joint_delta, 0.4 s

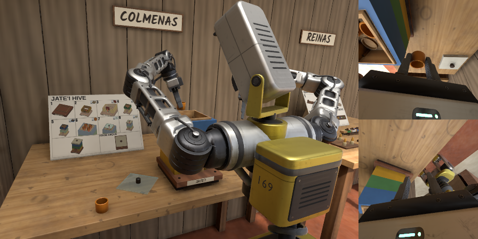R joints 133 55 -109 107 -40 97 99, 329 -195 1070, -27 26 -93, -71 -70 0, 43. L joints 117 16 -97 54 -49 95 -63, 515 47 1100, -10 -35 -93, 96 -28 0, 36. Torso joints 329. Base. Camera -406 457 1292, 88 -40 -25, -40 -92 4

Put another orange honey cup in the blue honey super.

R501500501500501501501500 L581543557636576558523490 B500500500
